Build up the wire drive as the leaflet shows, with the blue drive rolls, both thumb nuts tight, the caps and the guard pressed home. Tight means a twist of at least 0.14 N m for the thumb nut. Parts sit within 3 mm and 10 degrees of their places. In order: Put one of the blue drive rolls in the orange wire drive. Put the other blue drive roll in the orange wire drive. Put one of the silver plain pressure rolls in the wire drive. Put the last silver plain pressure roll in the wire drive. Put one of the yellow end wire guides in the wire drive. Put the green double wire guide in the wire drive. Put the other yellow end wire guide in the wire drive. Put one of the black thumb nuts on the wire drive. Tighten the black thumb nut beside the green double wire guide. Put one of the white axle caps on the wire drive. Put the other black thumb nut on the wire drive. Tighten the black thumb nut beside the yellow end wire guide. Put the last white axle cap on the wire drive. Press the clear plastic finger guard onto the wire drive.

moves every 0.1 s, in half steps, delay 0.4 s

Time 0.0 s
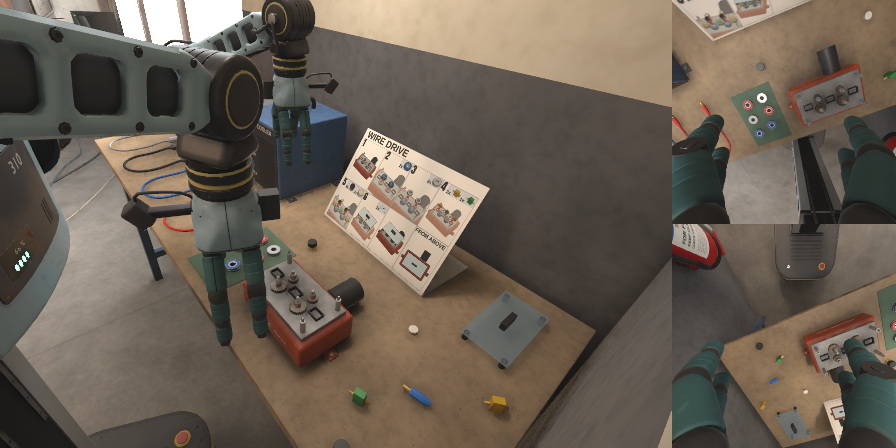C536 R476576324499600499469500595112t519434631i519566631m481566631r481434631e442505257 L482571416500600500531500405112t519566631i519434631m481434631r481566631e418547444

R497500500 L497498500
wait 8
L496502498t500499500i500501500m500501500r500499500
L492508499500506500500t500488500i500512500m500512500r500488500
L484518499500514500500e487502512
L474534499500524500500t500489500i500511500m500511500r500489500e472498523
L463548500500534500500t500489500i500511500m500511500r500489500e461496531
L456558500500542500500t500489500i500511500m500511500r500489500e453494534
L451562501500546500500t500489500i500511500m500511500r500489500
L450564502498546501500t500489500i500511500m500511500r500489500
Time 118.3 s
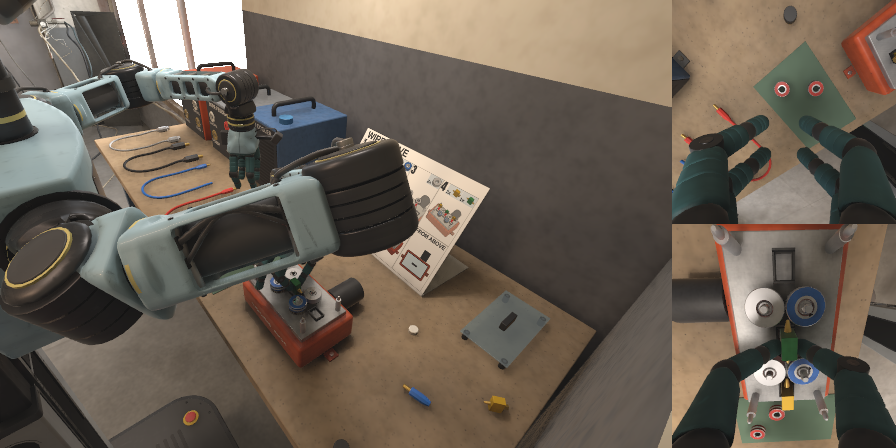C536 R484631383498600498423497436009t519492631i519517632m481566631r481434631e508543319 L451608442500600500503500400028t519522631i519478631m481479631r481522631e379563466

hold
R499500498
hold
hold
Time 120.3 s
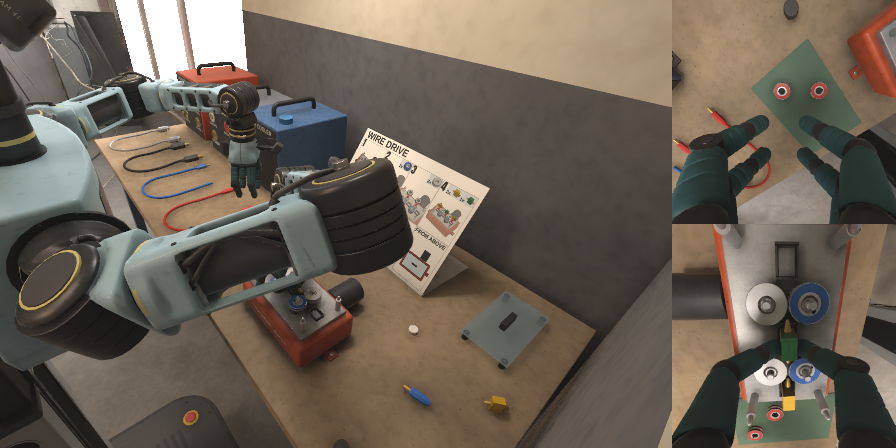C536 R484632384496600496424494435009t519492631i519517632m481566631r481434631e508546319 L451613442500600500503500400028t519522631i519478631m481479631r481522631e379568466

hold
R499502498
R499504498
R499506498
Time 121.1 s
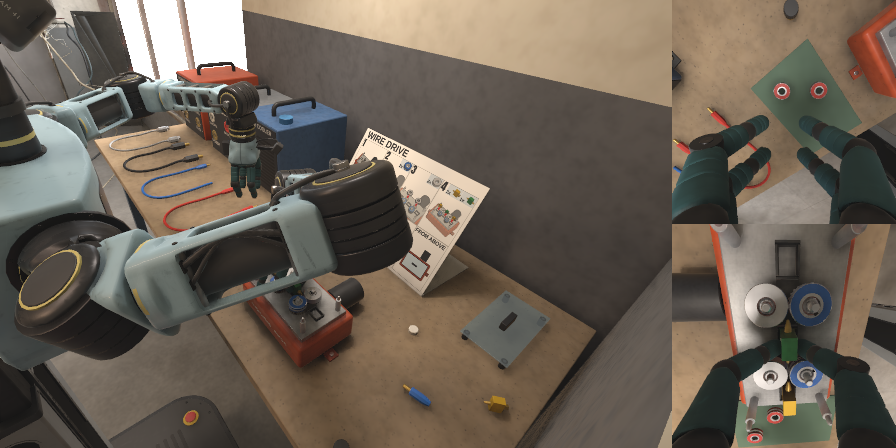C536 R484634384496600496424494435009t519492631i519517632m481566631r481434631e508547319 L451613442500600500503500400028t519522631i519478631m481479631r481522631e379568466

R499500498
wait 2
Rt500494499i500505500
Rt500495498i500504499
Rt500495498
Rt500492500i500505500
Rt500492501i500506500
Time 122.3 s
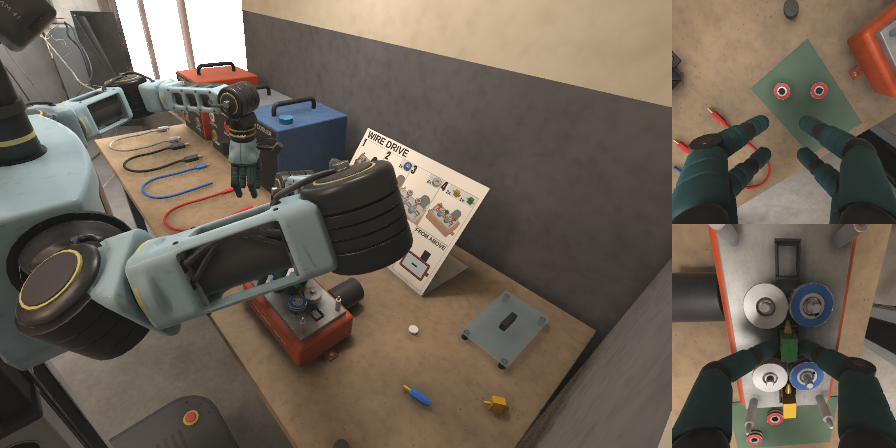C536 R484634384496600496424494435022t519484629i519522631m481566631r481434631e508547319 L451613442500600500503500400028t519522631i519478631m481479631r481522631e379568466

R499494498
R499488498
R498480497
R498472497
R496460498
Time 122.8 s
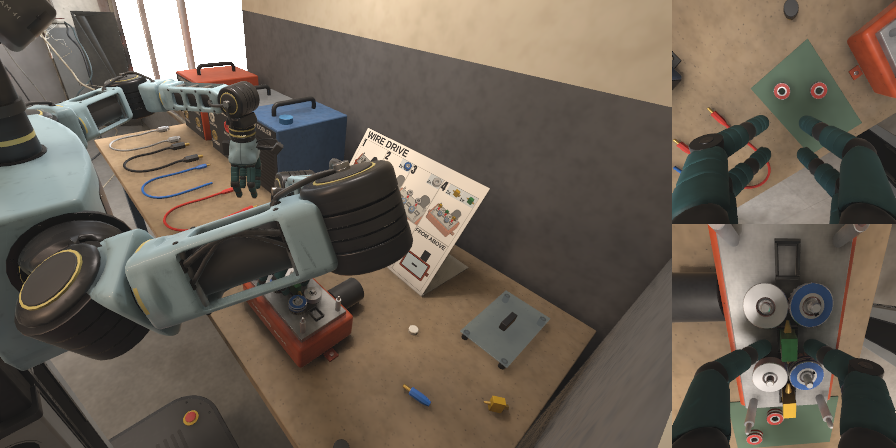C536 R484634384496600496424494435030t519480631i519527631m481566631r481434631e508547319 L451613442500600500503500400028t519522631i519478631m481479631r481522631e379568466

R496450498
R498438497e494484485
R498430497
R500428497
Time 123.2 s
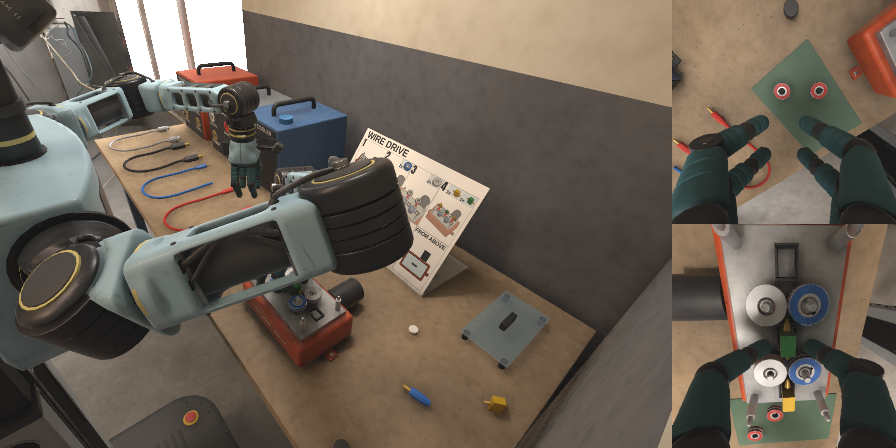C536 R484631384496600496424494435030t519480631i519527631m481566631r481434631e508546318 L451613442500600500503500400028t519522631i519478631m481479631r481522631e379568466

R500432497
R500452500
hold
hold
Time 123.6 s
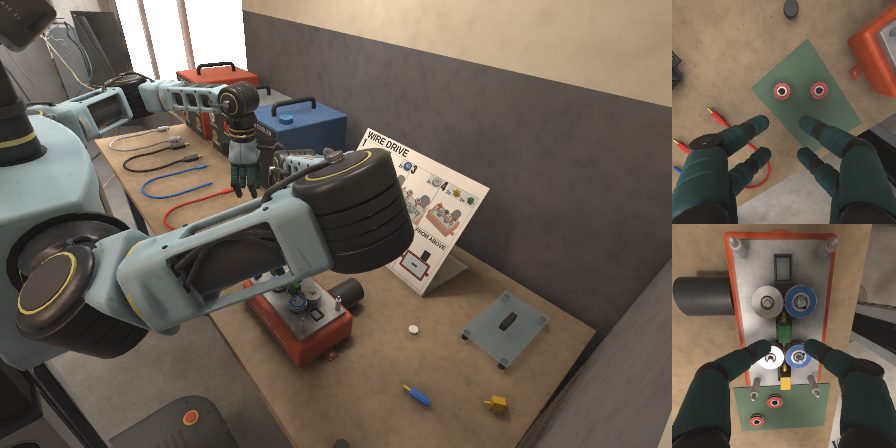C536 R484621384496600496424494435030t519480631i519527631m481566631r481434631e507542315 L451613442500600500503500400028t519522631i519478631m481479631r481522631e379568466

hold
R499498498
hold
R500498497
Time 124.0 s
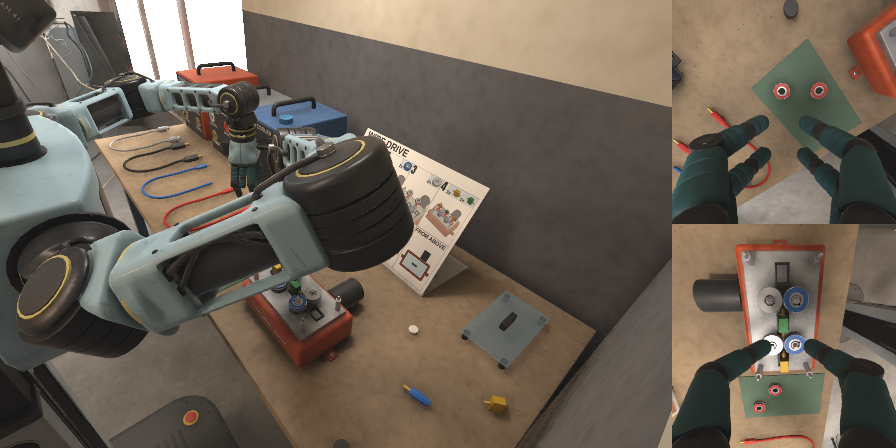C536 R484614384496600496424494435030t519480631i519527631m481566631r481434631e506540314 L451613442500600500503500400028t519522631i519478631m481479631r481522631e379568466

R508498494500502497500
R526494488500504493500
R548490478499506488500
R573484467498508484500e491482464
R595476454498512477500
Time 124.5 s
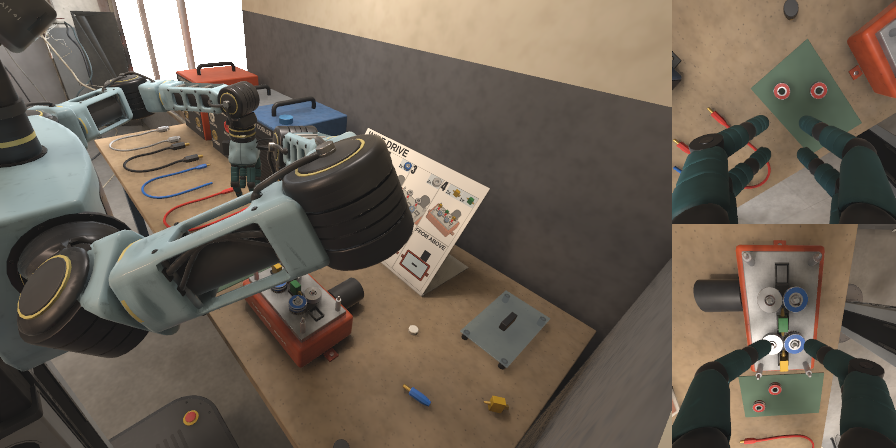C536 R485613383496600496424494435030t519480631i519527631m481566631r481434631e506539313 L451613442500600500503500400028t519522631i519478631m481479631r481522631e379568466

R615468437497514472500e478468439
R629460419496518471500e474468427
R638452400498520470500e468470415
R640448384496524471500e464478405
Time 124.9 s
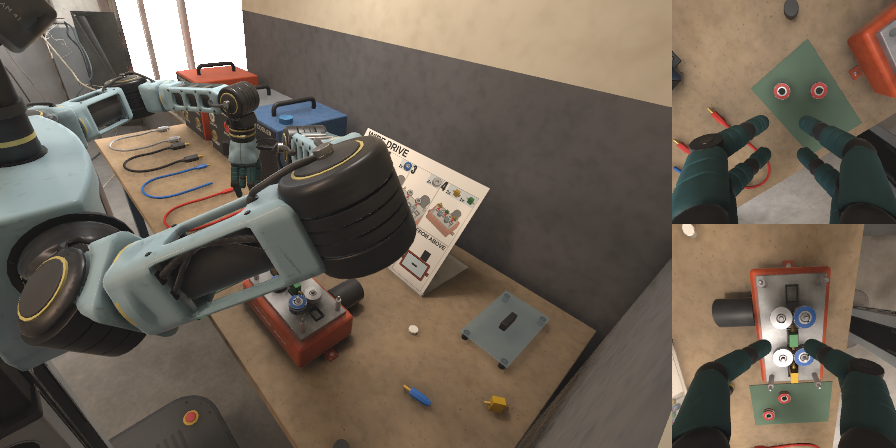C536 R495611379504600496421500438030t519480631i519527631m481566631r481434631e505537308 L451613442500600500503500400028t519522631i519478631m481479631r481522631e379568466

R636446364496526471500e461488398
R627452349497526475500e457500393
R613460339498524480500e455514390
R594476336497522485500e455532394
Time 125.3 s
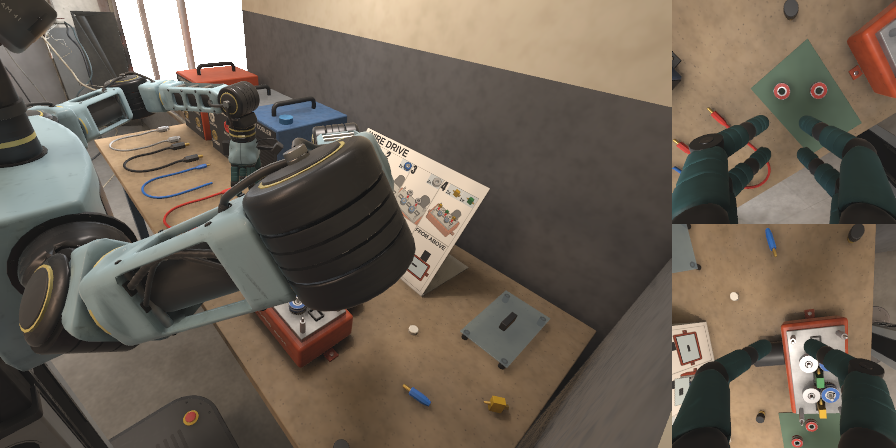C536 R517605365518598494416512447030t519480631i519527631m481566631r481434631e500533294 L451613442500600500503500400028t519522631i519478631m481479631r481522631e379568466

R572496344499518491500e460550400
R553520358500514497500
R536540383502506503500e475580424
R520560414501496509500e487590441
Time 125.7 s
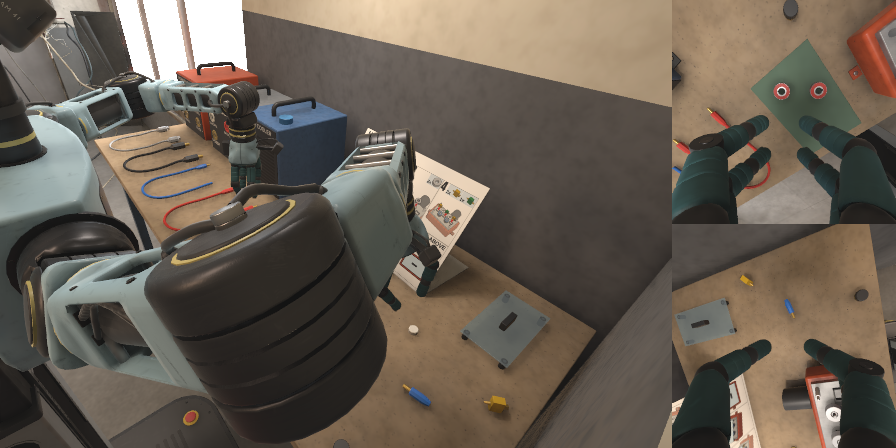C536 R537598340528596491412522459030t519480631i519527631m481566631r481434631e493535275 L451613442500600500503500400028t519522631i519478631m481479631r481522631e379568466

R507572448500486510500e499596461
R498578484500476510500e512602479
R491578519497468510500e528604497
R488570548496458508500
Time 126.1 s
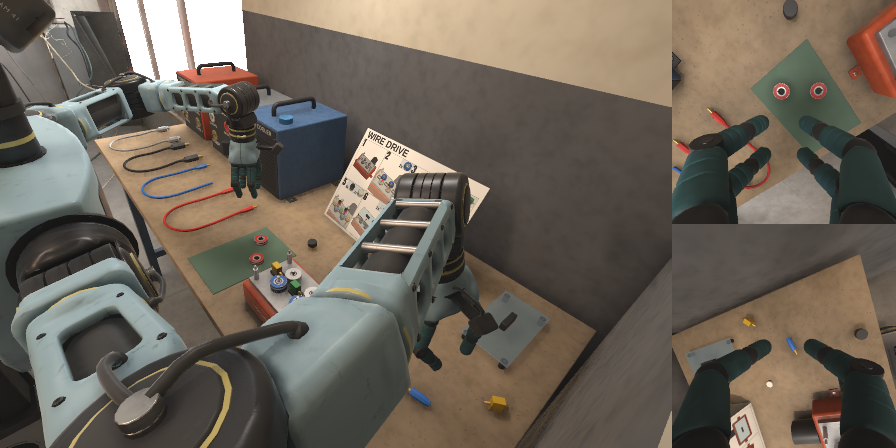C536 R545603320527596492410522463030t519480631i519527631m481566631r481434631e488548260 L451613442500600500502500400028t519522631i519478631m481479631r481522631e379568466

R487558574494452505500
R486546587490448500500
R488530593488446494500e551570557
R491514593485444489500e550538562
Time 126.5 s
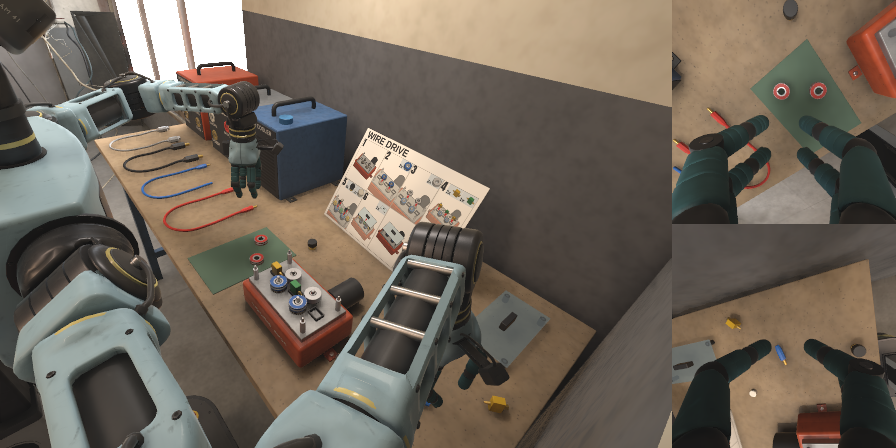C536 R545615320522597495415517450030t519480631i519527631m481566631r481434631e491563258 L451613442500600500503500400028t519522631i519478631m481479631r481522631e379568466

R494498591482444486500e550502565
R497486584480448482500e545482566
R498478573478452479500e540474562
R502474560476458478500
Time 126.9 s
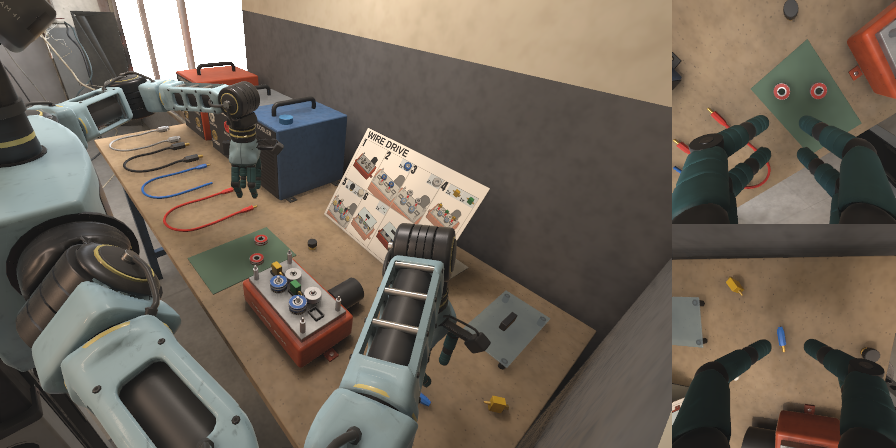C536 R543622334524597496434513426030t519480631i519527631m481566631r481434631e498575267 L451613442500600500503500400028t519522631i519478631m481479631r481522631e379568466

R504472549476464478500
R506470540480470480500
R505472531482476481500
R505476524487482485500
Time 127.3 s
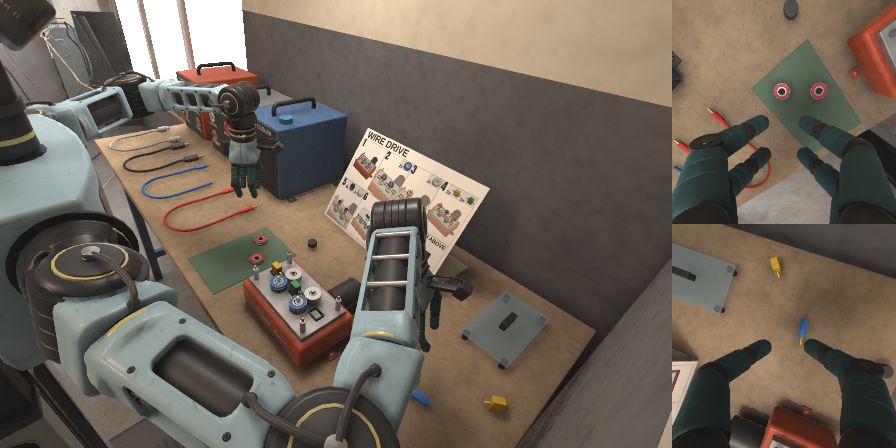C536 R544619347535593492458508409030t519480631i519527631m481566631r481434631e505572277 L451613442500600500503500400028t519522631i519478631m481479631r481522631e379568466

R503480515489486488500
R501488509
hold
R498496501499498498500
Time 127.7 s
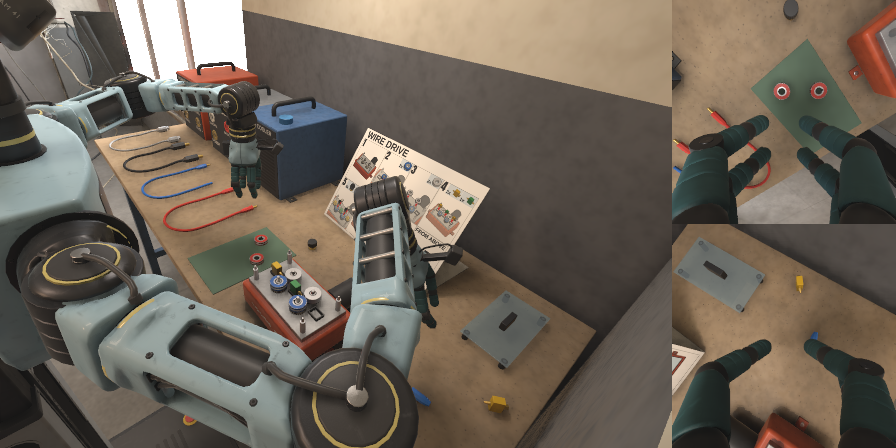C536 R545615352546588489473502404030t519480631i519527631m481566631r481434631e508571283 L451613442500600500503500400028t519522631i519478631m481479631r481522631e379568466

hold
hold
hold
hold
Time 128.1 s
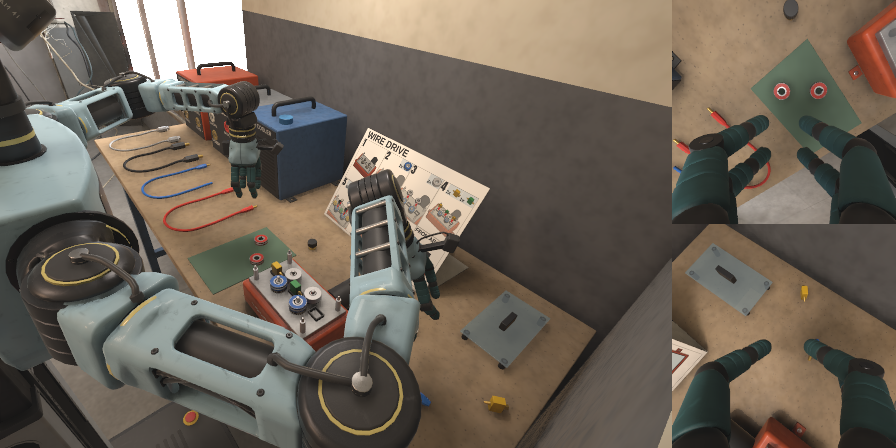C536 R546613353549586488477500403030t519480631i519527631m481566631r481434631e509571284 L451613442500600500503500400028t519522631i519478631m481479631r481522631e379568466

R507504493t500495500i500497500m500498500r500502500
R518510487m500488500r500512500
R536518474
R550524466500498500500t500499500m500489500r500511500
R560528459m500490499r500510499
R564530459m500489500r500511500
R566530458500498497500m500489500r500511500
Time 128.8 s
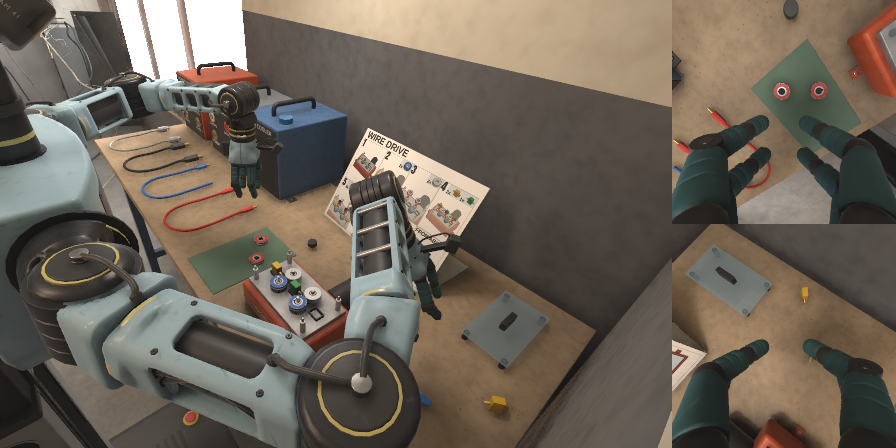C536 R548614352549586488477500403032t519476631i519525631m481560632r481440632e508571283 L451613442500600500503500400028t519522631i519478631m481479631r481522631e379568466

R568532458m500488500r500512500
R570534460500498497500m500489500r500511500
R570536464m500489500r500511500
R569536465500496500500m500488500r500512500
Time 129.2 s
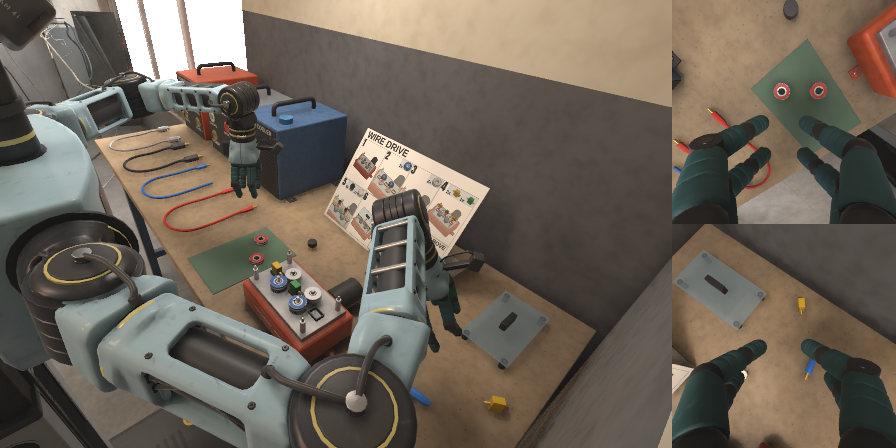C536 R557619346549586488478499403032t519476631i519524631m481547631r481453631e507572280 L451613442500600500503500400028t519522631i519478631m481479631r481522631e379568466

R569536465m500488500r500512500
R567536464t500504499i500494499m500495499r500505499
R567538464500498497500t500500499i500500499m500496500r500504500
R560544464t500499500i500501500m500497500r500503500
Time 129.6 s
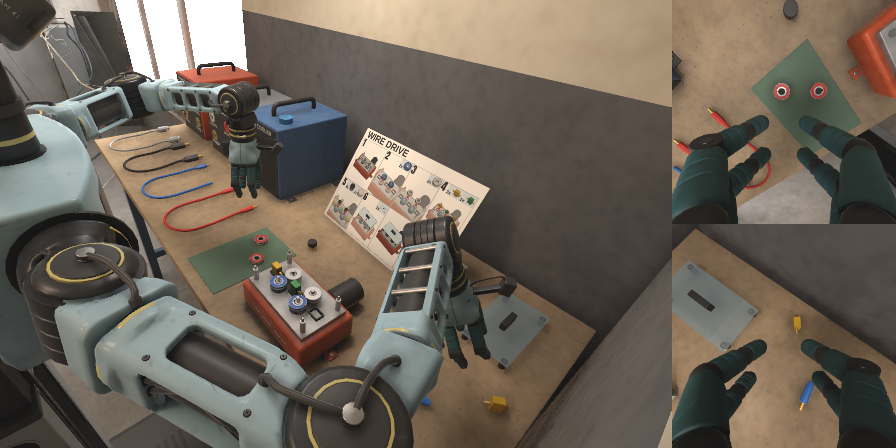C536 R569625340549586489479499402032t519476631i519524631m481535631r481465631e506574279 L451613442500600500503500400028t519522631i519478631m481479631r481522631e379568466

R550550464500498497500
R535552470
R521550478
R511540487
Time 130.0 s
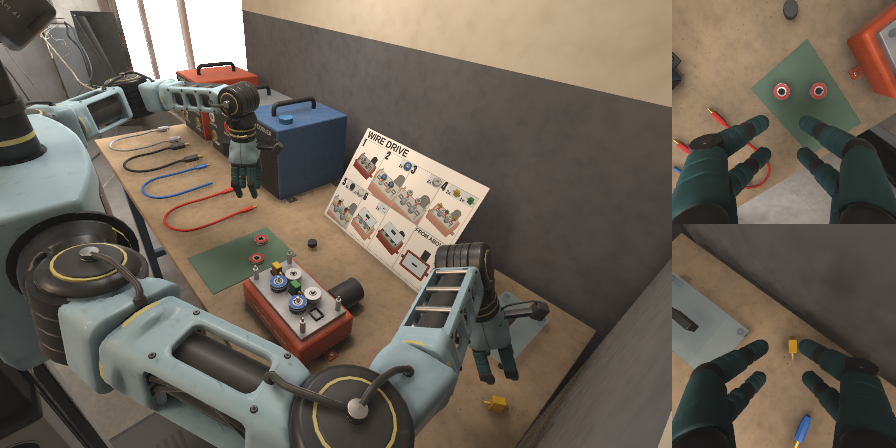C536 R580631334549586489480499402028t519477630i519522630m481526631r481474631e507575281 L451613442500600500503500400028t519522631i519478631m481479631r481522631e379568466

R504530492
hold
R499506498
hold
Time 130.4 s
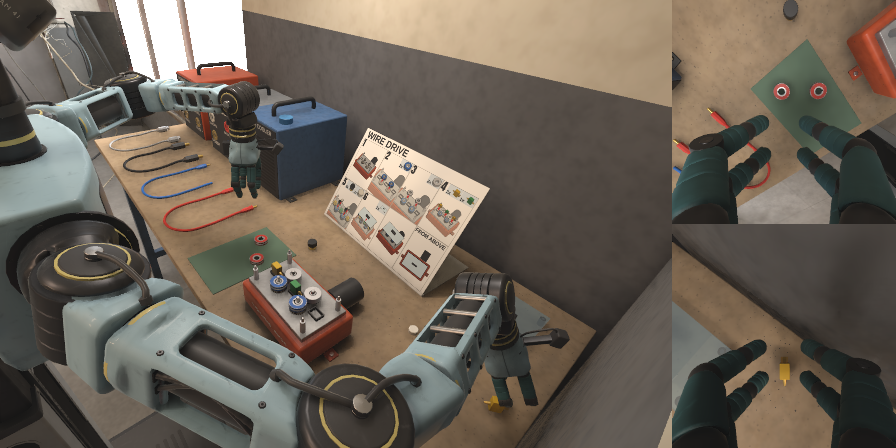C536 R587640330550586490481499402032t519476631i519524631m481524631r481476631e507578282 L451613442500600500503500400028t519522631i519478631m481479631r481522631e379568466

hold
hold
hold
hold
